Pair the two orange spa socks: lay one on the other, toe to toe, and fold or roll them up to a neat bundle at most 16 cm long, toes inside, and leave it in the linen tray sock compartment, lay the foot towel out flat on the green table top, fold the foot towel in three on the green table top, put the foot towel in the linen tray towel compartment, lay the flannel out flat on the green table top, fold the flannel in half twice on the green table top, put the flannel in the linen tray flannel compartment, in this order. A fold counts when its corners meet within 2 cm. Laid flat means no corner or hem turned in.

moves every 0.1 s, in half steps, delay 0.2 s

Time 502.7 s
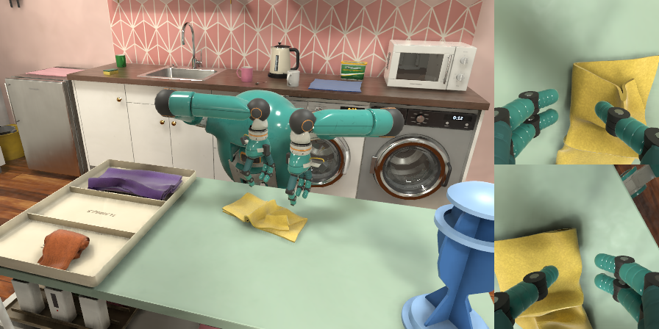C524 R510630513502600502575498566036t500473646i512526646m488526646e438573535 L539630485501600502444503417036t500527646i512474646m488474646e607580510

L494500495
L484500488500498500500t500499500
L473502482500494500500t500496499i500503499m500503499
L465504476500492500500t500498500i500502500m500502500
L461502474500492500500t500496499i500503500m500503500
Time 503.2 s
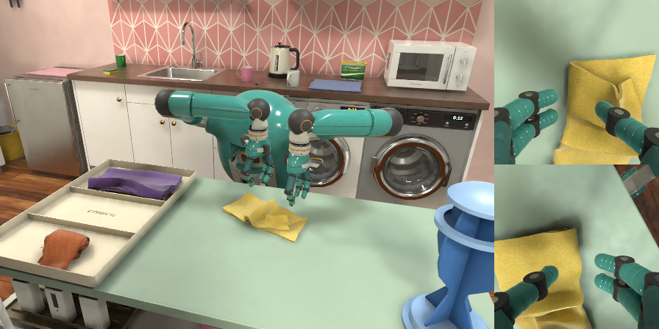C524 R510630513502600502575498566036t500473646i512526646m488526646e438573535 L537630483501600502445503417036t500527645i512474646m488474646e606580509

L463502475498490499500t500500501i500501501m500501501
L470504479498490499500t500497500i500502500m500502500e467494486
L476506481500490500500t500501500i500500501m500500501
L484506488t500501500i500499500m500499500
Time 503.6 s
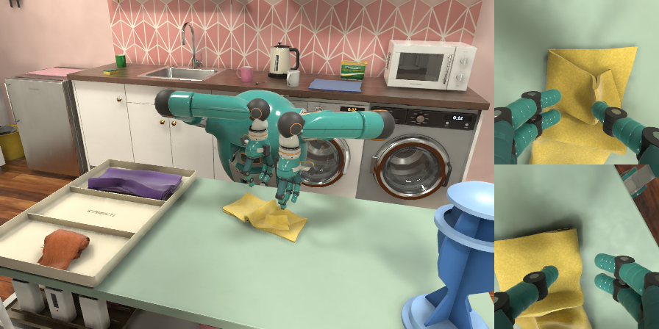C524 R510630513502600502575498566036t500473646i512526646m488526646e438573535 L530630478501600502450503413030t500524645i512476646m488476646e597580504

R500502500 L492510494i500499500m500499500
L499520497
L501532498
L500538500
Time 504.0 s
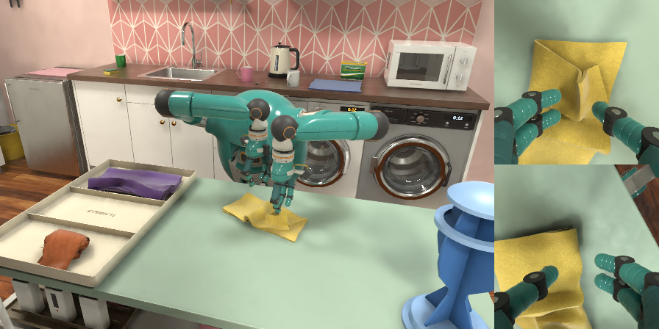C524 R510630513502600502575497566036t500473646i512526646m488526646e438573535 L526632475501600503454503411031t500524645i512476647m488476647e593580503

L497536501
L498530499
L501520498
L502510501
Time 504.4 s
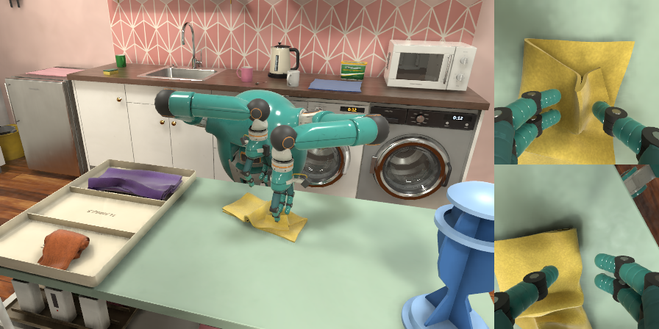C524 R510630513502600502575497566036t500473646i512526646m488526646e438573534 L526639475501600503454503411031t500524645i512476647m488476647e594583502

hold
L500500500
Lt500496500i500505500m500504500
Lt500497499i500503499m500503499
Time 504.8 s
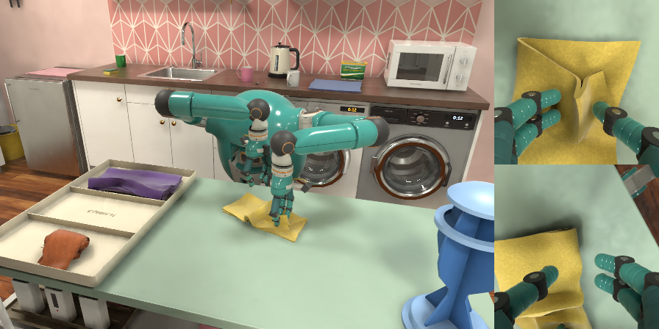C524 R510630513502600502575497566036t500473646i512526646m488526646e438573534 L526642475501600502454503411031t500524645i512476647m488476647e594584502

Lt500488496i500509497m500509497
Lt500498500i500502500m500502500
Lt500494499i500505499m500505499
Lt500490497i500509498m500509498
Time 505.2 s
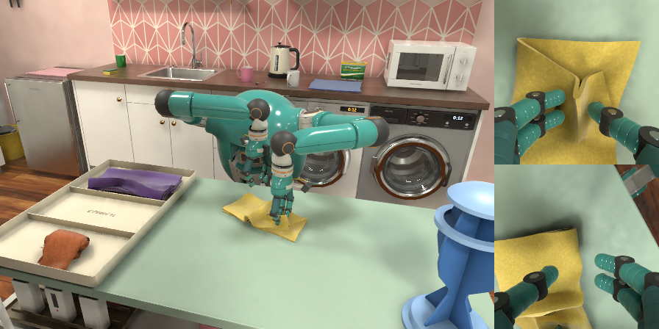C524 R510630513502600502575497566036t500473646i512526646m488526646e438573535 L526642475501600503454503411018t500517643i512482645m488482645e594584502

Lt500500501i500501500m500500501
Lt500495498i500505499m500505499
Lt500501503i500500502m500501502
hold
Lt500500503i500501502m500502502
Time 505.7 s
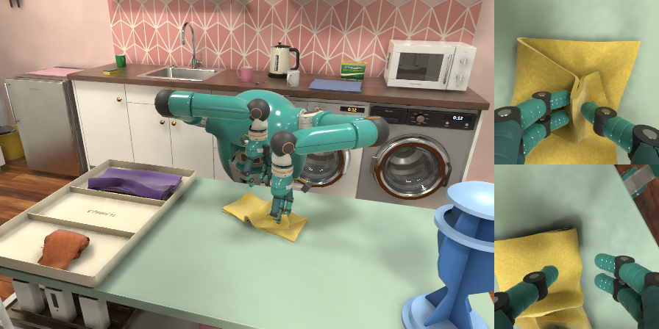C524 R510630513502600502575497566036t500473646i512526646m488526646e438573535 L526642475501600503454503411009t500513643i512487645m488486645e594584502

Lt500497501i500504501m500504501
Lt500495500i500505500m500505500
L503496499t500494500i500506500m500506500
L507490499500502500500t500494499i500506499m500507499
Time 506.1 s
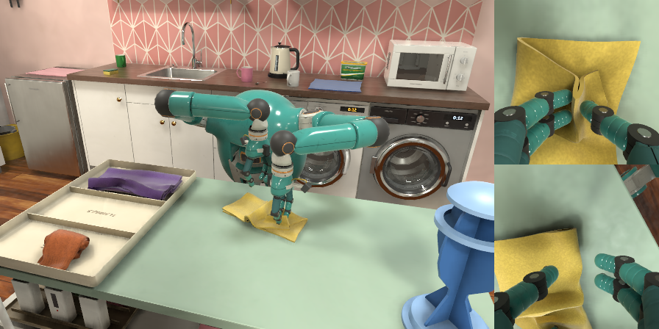C524 R510630513502600502575497566036t500473646i512526646m488526646e438573535 L526642475501600503454503411006t500511646i512488647m488489647e594584502

L511484501500504500500t500498499i500507499m500508499
L514480503500506500500i500508499m500509499
L519478503500506500500i500509498m500508498
L523478502500506500500t500490496i500507497m500508497
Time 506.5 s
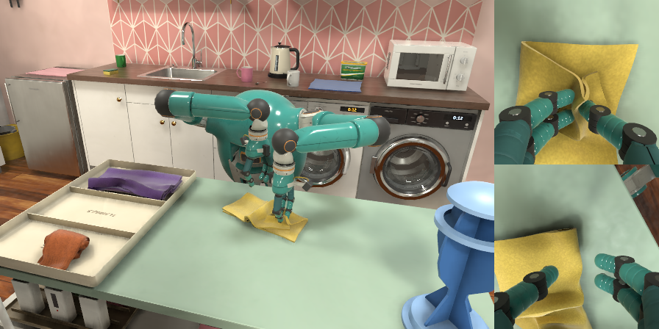C524 R510630513502600502575497566036t500473646i512526646m488526646e438573534 L527640475501600503453503412002t500511647i512491648m488492648e595584502

L525480503500506500500t500479490i500514492m500514492
L526482502500508500500t500470484i500521489m500521488
L530484502500508500500t500469482i500522488m500523487
L531488504500506500500
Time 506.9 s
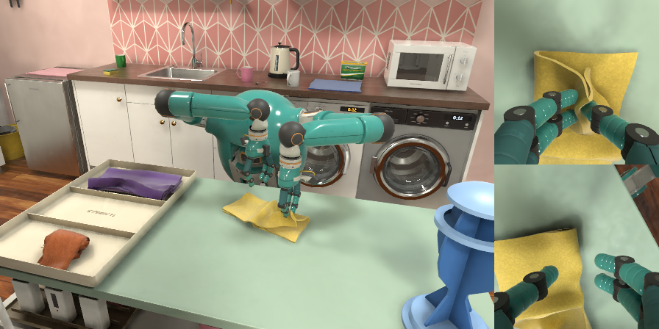C524 R510630513502600502575497566036t500473646i512526646m488526646e438573534 L532636476501600502449503414000t500512647i512494648m488495648e599582505

L531494504500506500500
L527500504500506500500m500522488
L521502503
L513502500500502500500
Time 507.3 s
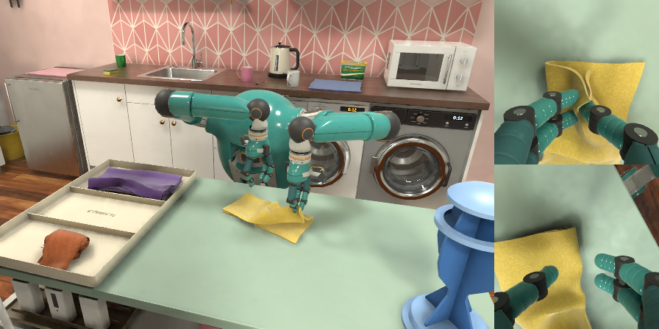C524 R510630513502600502575497566036t500473646i512526646m488526646e438573535 L538633476501600502444502417000t500510647i512495647m488496647e604582508

L506504496
L499506493
L495506491
L492508489
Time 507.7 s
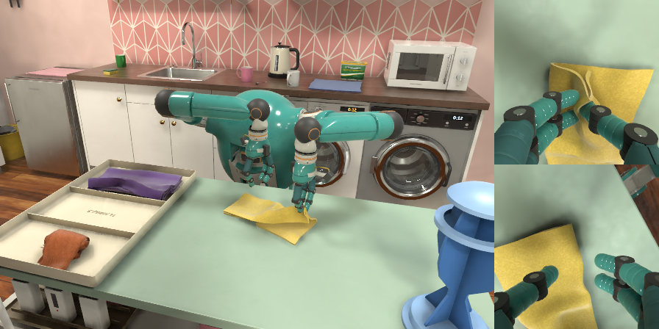C524 R510630513502600502575497566036t500473646i512526646m488526646e438573535 L541633477501600502442502418000t500510647i512495647m488496647e607582509

L490508488
L490508488
L492508489e489498495
L493506492
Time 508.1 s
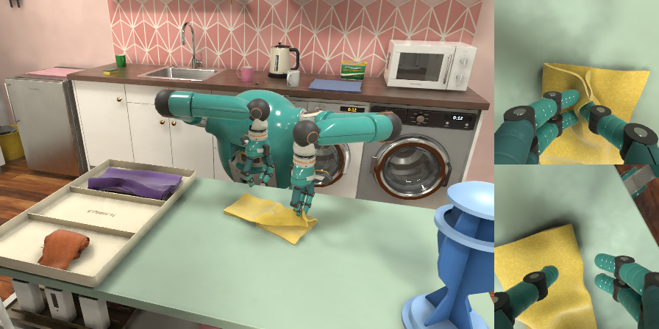C524 R510630513502600502575498566036t500473646i512526646m488526646e438573535 L540635474501600502442502418000t500510647i512495647m488496647e605583508

L495502497
hold
L500500500
hold
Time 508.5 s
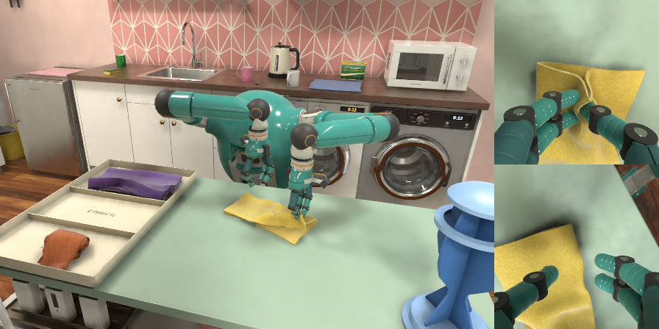C524 R510630513502600502575498566036t500473646i512526646m488526646e438573535 L538636473501600502443502418000t500510647i512495647m488496647e603583507

hold
L500500500496500503500
L501498503490500506500
L503498504484500510500
L505498504480500514500
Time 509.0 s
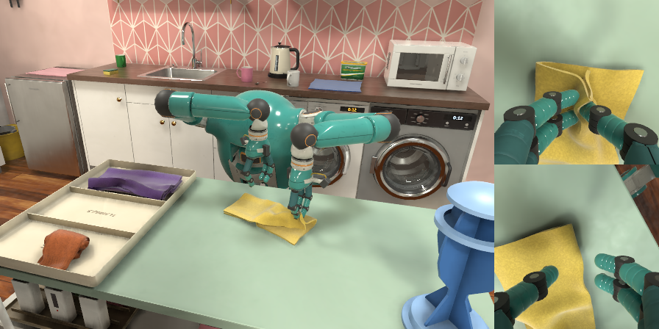C524 R510630513502600502575497566036t500473646i512526646m488526646e438573534 L538636473500600500443500418000t500510647i512495647m488496647e604583507

L504498506476500517500
L505496507475500519500
L505496507475500519500
L505496504475500519500
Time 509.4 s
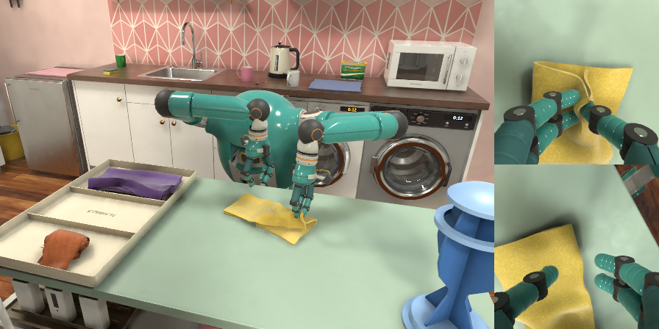C524 R510630513502600502575497566036t500473646i512526646m488526646e438573535 L539636473489598484444481420000t500510647i512495647m488496647e612583513

L505498504475500519500
L504498506475500519500
L504498506475500519500
L504498506478500518500
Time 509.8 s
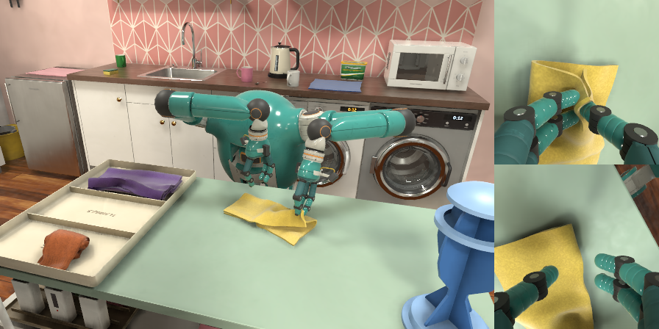C524 R510630513502600502575497566036t500473646i512526646m488526646e438573535 L540635474476591466448458426000t500510647i512495647m488496647e622583521

L503498504483500512500
L502498501488502507500t500471483i500520489m500521488
L495494493t500479488i500513493m500513492
L491488487499500502500t500490495i500504497m500504497
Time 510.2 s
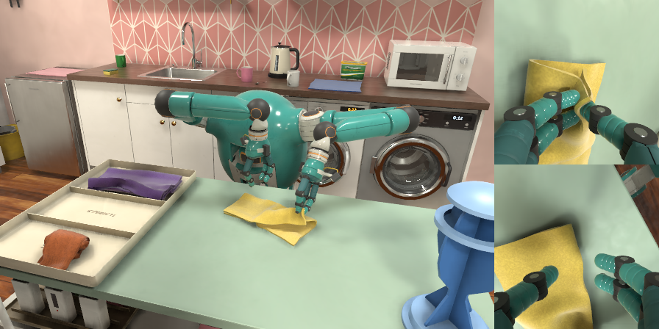C524 R510630513502600502575497566036t500473646i512526646m488526646e438573535 L540634475467581453453442433000t500510647i512495647m488496647e628584530

L488486483t500507499i500488500m500488500
L487486485t500501499i500495500m500495500
L491484487t500509499i500487500m500487499
L494484490t500504500i500495500m500494500
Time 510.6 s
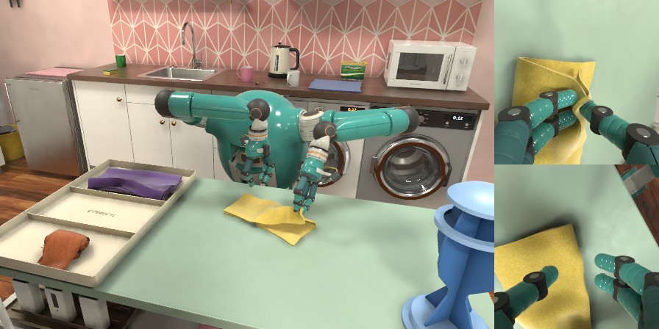C524 R510630513502600502575497566036t500473646i512526646m488526646e438573534 L538632472465580452454440435005t500513646i512490646m488491647e628584529

L498482499t500511500i500489500m500488500
L505478509t500516500i500484500m500484500
L509470513t500522500i500478500m500478500
L511466514t500502500i500498500m500498500
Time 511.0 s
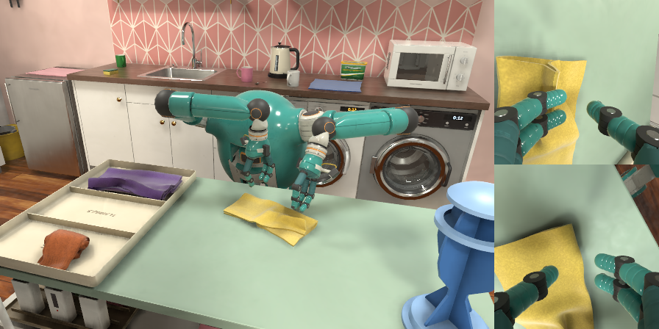C524 R510630513502600502575497566036t500473646i512526646m488526646e438573535 L537628471465580452454441434025t500522645i512480646m488480646e626583527

L510464512t500503500i500497500m500496500
L507468508t500504500i500496500m500496500
L505480504504500495500
L502492501511500492500t500503500i500497500m500497500
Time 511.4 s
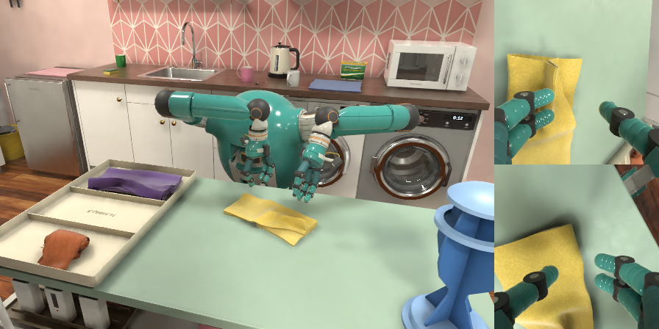C524 R510630513502600502575497566036t500473646i512526646m488526646e438573534 L539621474465580451454440434047t500533646i512469647m488468647e628582530

L500498500520500487500
L499498502524500483500t500499500e467488464
L501496503525500481500t500495500i500503500m500503500
L501496503526500479500t500497500
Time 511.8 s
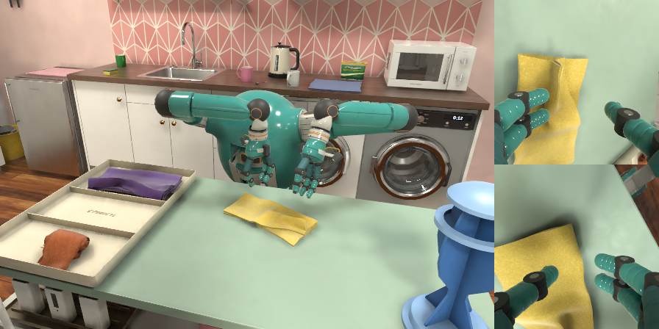C524 R510630513502600502575498566036t500473646i512526646m488526646e438573534 L540619474471587460450451429056t500537646i512464647m488464647e625581527

L501498503528500480500t500494499i500505499m500505499
L501498503527500482500t500499500i500502500m500502500
L502498501520498486500
L500498500514500489500
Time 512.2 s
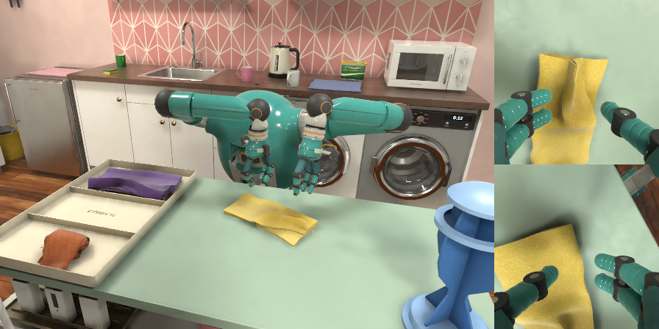C524 R510630513502600502575498566036t500473646i512526646m488526646e438573535 L540618475484596479444474421047t500532645i512468646m488468646e617579518

L500498500508500493500t500501500
hold
hold
hold
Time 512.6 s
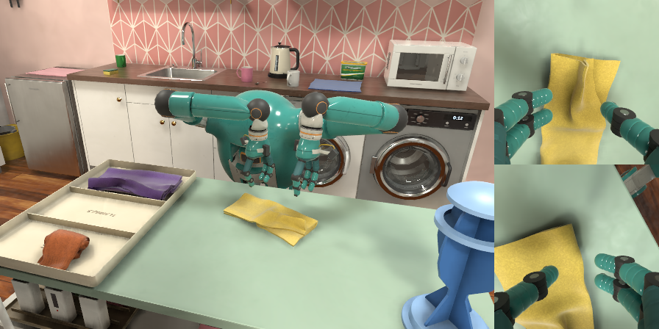C524 R510630513502600502575498566036t500473646i512526646m488526646e438573535 L541618476491599488443485419049t500533646i512468647m488468647e611578514

R497502501 L504506502500502500500t500499500
R495504502500498500500 L507512504501502498500
R493510505499494502500 L511520505504504497500t500496499i500503499m500503499
R490514506499492502500 L513528504506506496500t500497500i500503500m500503500
R489520508499492502500 L513534504507508495500t500495499i500504499m500504499
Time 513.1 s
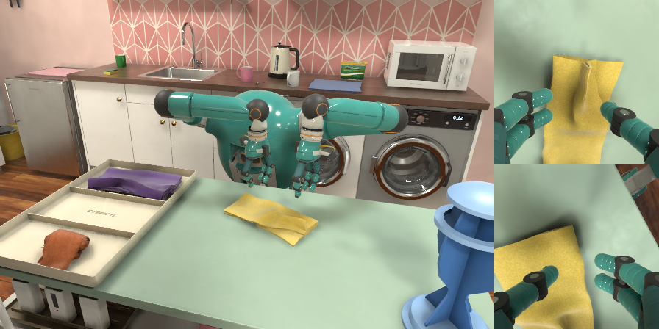C524 R509631513502600502575498567036t500473646i512526646m488526646e437573535 L542620476492599489442486420048t500533645i512468647m488468647e612578514

R490522506496492503500m500501500 L513536504507508495500t500488498i500509499m500509499
R494522504496492503500 L513538504507508495500t500499500i500501500m500501500
R497522501499492502500 L513540504507508495500t500493498i500506499m500506499
R500524500499492502500 L509542504505506494500t500504501i500499501m500499501
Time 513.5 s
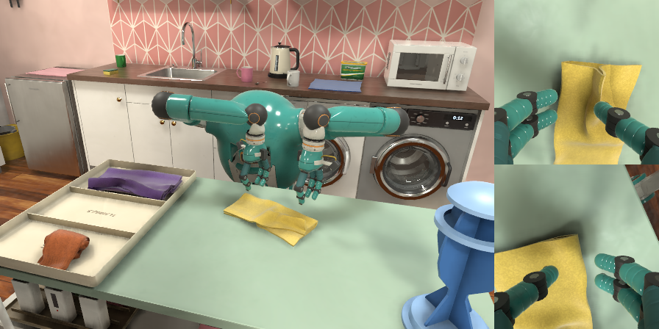C524 R507635514500600500570500571036t500473646i512526646m488526646e435574534 L545627477495600494437492423033t500524644i512474646m488474646e613581514

R500524500499494502500 L505542503504504495500e500504500
R500524500499496502500e501506498 L504540502
R500522500 L502538501t500502501
R502518501 L500538500
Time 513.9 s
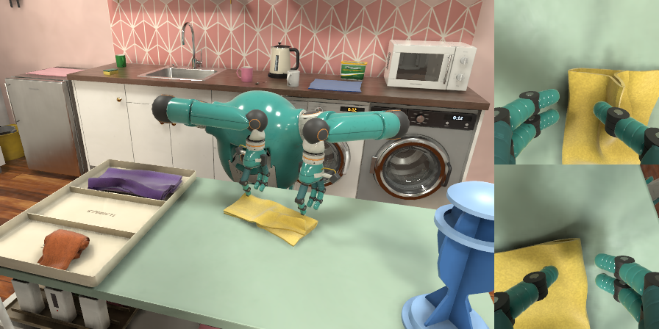C524 R507640514499600499567502575037t500473646i512526646m488527646e435577534 L547636478499600499434498425035t500527645i512474646m488474646e613583514

R502522501 L500538500
R500516500 L500526500
R500512500 L500518500
hold
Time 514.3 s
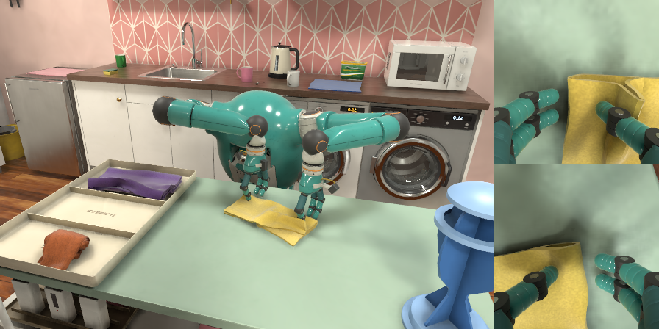C524 R507645514498600499566502575037t500473646i512526646m488527646e436578533 L547644478499600499434498425037t500528646i512474647m488474646e614584514

Rt500502500i500498500m500497500
R496506498t500505499i500497500 L499506497t500496499i500503499m500503499
R495506496t500503500 L497506496t500497500i500503500m500503500
Rt500503500m500498500 L497506496t500496500i500504500m500504500
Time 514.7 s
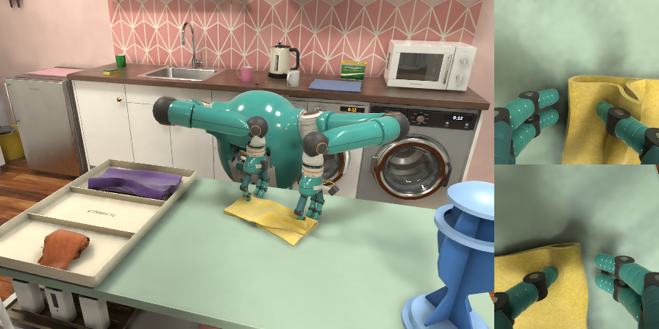C524 R507645514498600498566503575035t500473645i512525646m488525646e436579533 L547645478498600498434497425036t500527645i512474646m488474646e614585514

R497506496t500510497i500492498m500492498 L497506496t500497501i500504501m500504501
R495506496t500503501i500496501m500496501 L497506496t500497501i500504500m500504500
R496506494t500502501i500497501m500497501 L495506496t500497501i500505500m500505500
R496504494t500501502i500497501m500497501 L495506496t500497501i500505500m500505500
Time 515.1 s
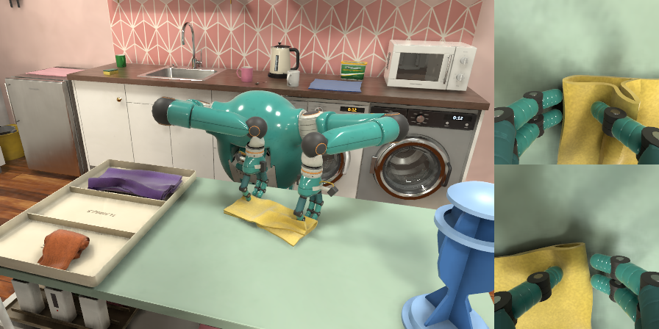C524 R506645513498600498566503575023t500480644i512520645m488520646e435579533 L546645477498600498434497425027t500522645i512478647m488478647e613585513

R496506494t500502501i500495500m500495500 L495506496t500497501i500505500m500505500
R495506493500500500500t500502501i500495500m500494500 L495506496500502500500t500497501i500505500m500505500
R495504493t500502501i500495500m500494500 L495506496t500496501i500505500m500505500
R495504493t500502501i500494499m500494499 L495506496t500496501i500505500m500506500
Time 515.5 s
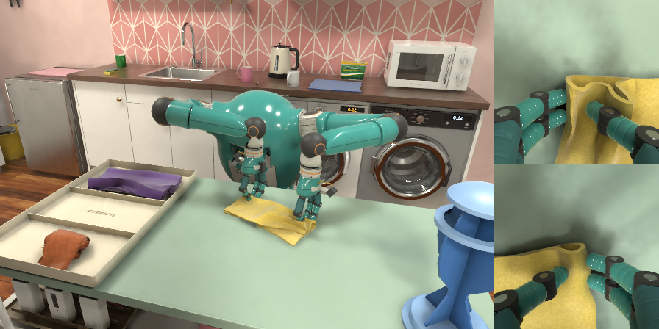C524 R505645512498600498566503575016t500484644i512517647m488517647e435579533 L545645476498600497434497425016t500517645i512484647m488484647e612585512

Rt500502501 L495506496503500499500t500499500i500502499m500503499
R495506496t500503499i500495498m500494498 L497506496t500489495i500511496m500511496
Rt500512495i500489496m500487495 Lt500480490i500518492m500518492
Rt500520489i500482492m500480491 Lt500476487i500521490m500521490
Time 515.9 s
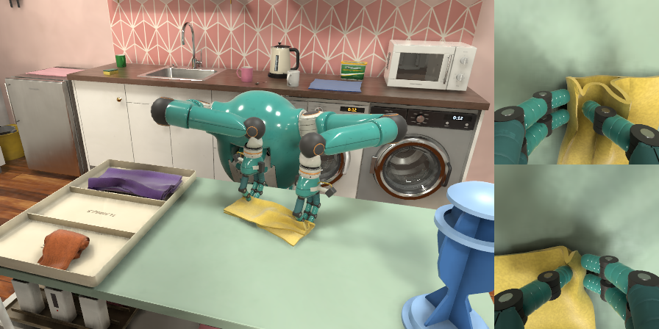C524 R505645512498600498566503575008t500488644i512512646m488513647e434579533 L544645475498600497433496426011t500514645i512486647m488486647e611585512

Rt500521489i500482492m500480491
Ri500483492 Li500518492
hold
Rm500481491
Lm500518492
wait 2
R498496499 L499496497
R499490497 L497490496
R495482496t500520489 L495482496
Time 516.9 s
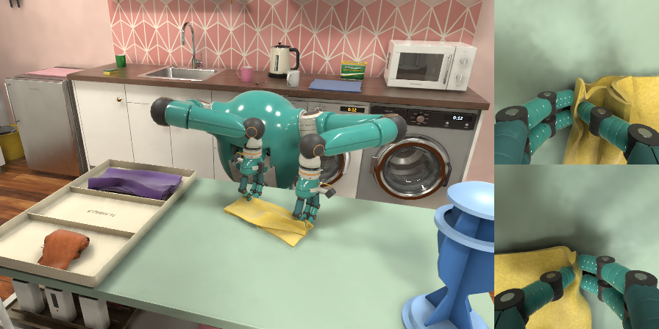C524 R504645511498600498566503575002t500490643i512508645m488510646e434579533 L544645475498600498433497426001t500509643i512491646m488491646e611585511

R494474495 L494474495
R492466494 L493466492
R491462491 L492462489
R486458487 L488458488
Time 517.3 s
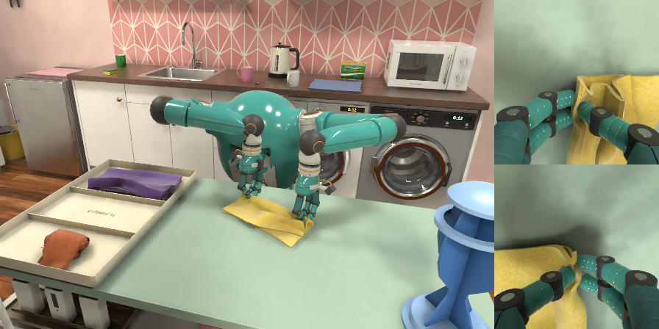C524 R504641510498600498566503575001t500491643i512508645m488510646e434578534 L543641474498600498433497426000t500509643i512492645m488491646e610584511

R483454485497502501500 L483454485497500501500
R479454483496502505500 L479454483496502505500
R478456481495502506500 L477456482496502505500
R477458480495502506500 L476460481496502505500
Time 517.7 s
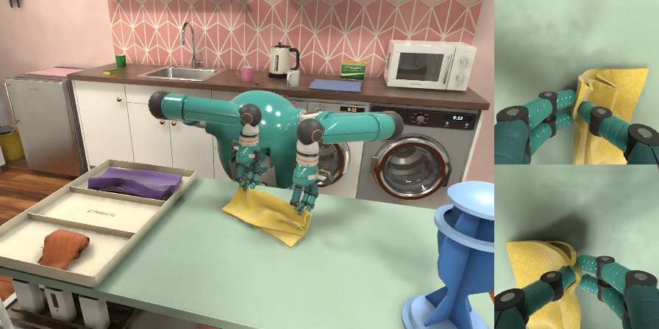C524 R501632508498600498566503575001t500491643i512508645m488510646e432574536 L540632472498600497433496426000t500509643i512492645m488491646e607582509

R472460480496502505500 L471460477493502505500
R469462481496502505500 L468464478494502504500
R468466480496502505500 L468468480496502505500
R469470482493502505500 L466472479495502506500
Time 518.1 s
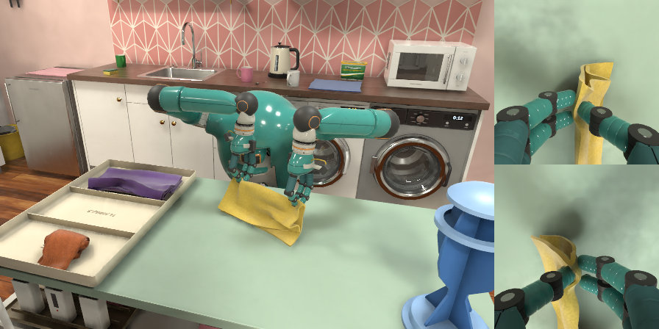C524 R496623503494600494567509573001t500491643i512508645m488510646e431569538 L535623467494600494432491427000t500509643i512492645m488491646e602580507

R467470482493502505500 L463474480493502505500
R464474482495502506500 L462474482494502504500
R462478482496502505500 L459474480496502505500e464484491
R461480483496502505500 L457476479495502506500
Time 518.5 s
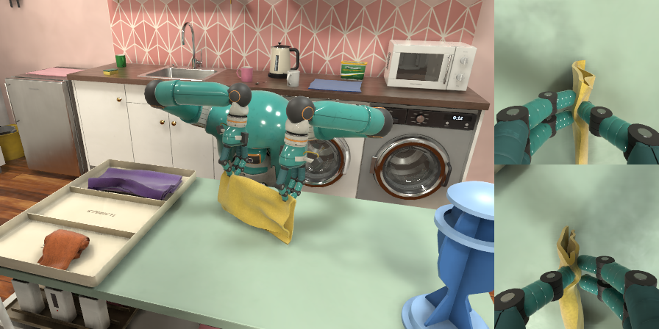C524 R488616499490599490568514572001t500490643i512508645m488509646e429566540 L527617463490599490432486429000t500509643i512492645m488491646e596578504

R461480483496502505500 L456478481495502506500
R461482483495502506500 L458482482496502505500
R462486486496502505500 L460486482496502505500
R468488489496502503500 L465488485494500504500
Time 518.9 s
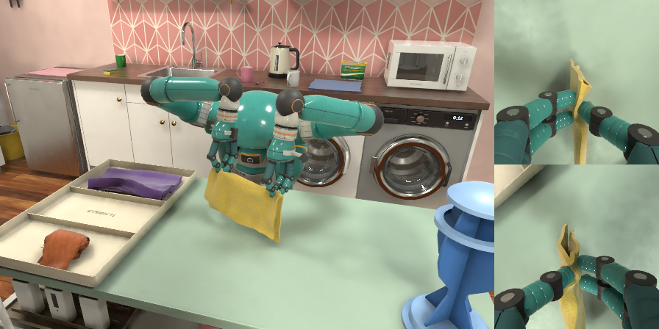C524 R480611495487598487568519571001t500490643i512508645m488509646e425565542 L518611458486598487431481430000t500509643i512492645m488491646e588575502

R474490490496502503500 L470490488
R479492492 L478494491496500503500
R485496495498500504500 L485496495
R490498497 L492498498
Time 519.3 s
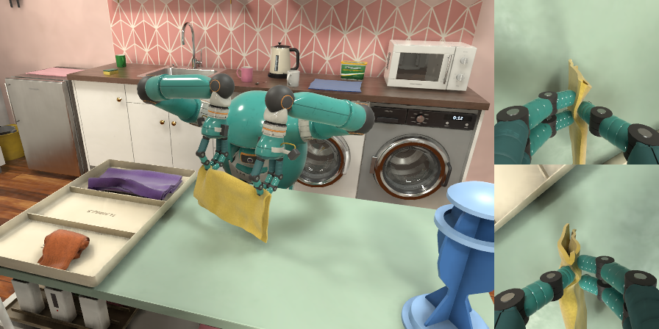C524 R473608492484597484569522569001t500490643i512508645m488509646e422564544 L510609455484597484431477431000t500509643i512492645m488491646e581574501

hold
hold
hold
hold
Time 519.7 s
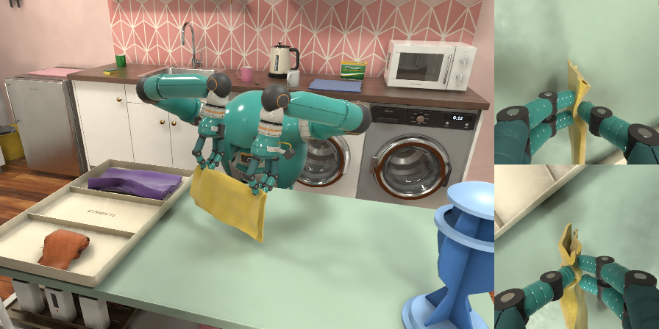C524 R471608491483597483568524569001t500490643i512508645m488509646e421564545 L508608454483597483431476431000t500509643i512492645m488491646e579574500

hold
hold
hold
hold
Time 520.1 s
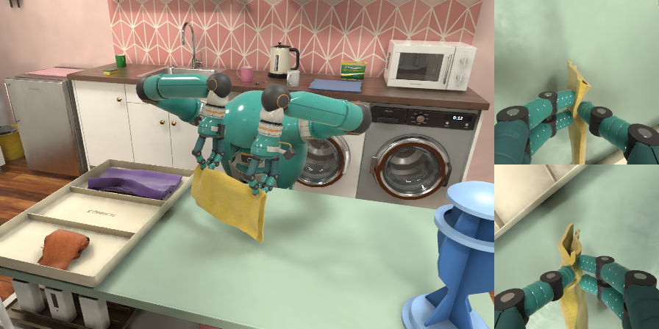C524 R471608492483597483568524569001t500490643i512508645m488509646e421564545 L508608454483597483431476431000t500509643i512492645m488491646e579574500

hold
R500504500501500498500 L501504498503502499500
R500508500502500496500 L501506498504502497500
R498512499504500495500 L500510500504500495500
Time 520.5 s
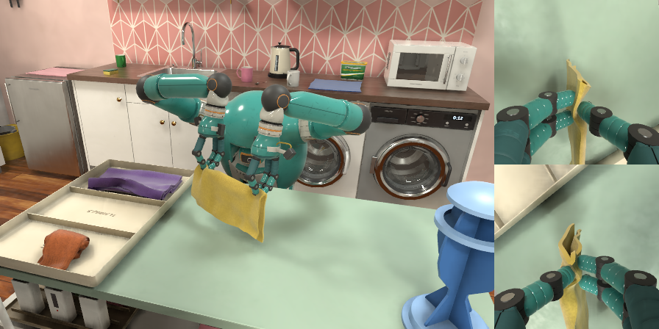C524 R471608492483597483568524569001t500490643i512508645m488509646e421564545 L508608454483597483431476431000t500509643i512492645m488491646e579574500

R498512499505500494500 L499512502504500495500
R500514500505500494500 L500516500505500494500
R502518501505500494500 L500518500506500492500
R504520502508500493500 L502520501508500493500
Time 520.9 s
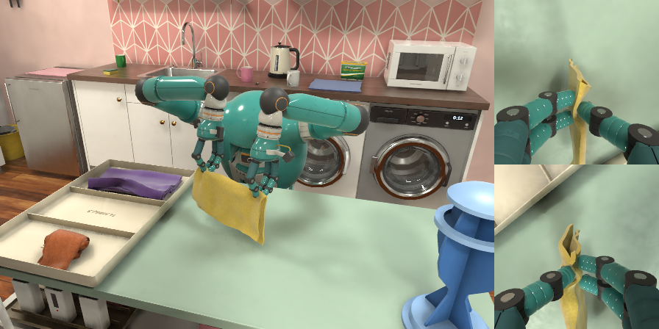C524 R471610492486598486569520569001t500490643i512508645m488509646e420565544 L508610454486598486430480431000t500509643i512492645m488491646e577575500

R505520503509500491500e497510496 L505520503509500491500
R512522503510500489500 L510522503510500489500
R514524503510500489500 L514522503510500489500
R519524503508500493500 L519524503
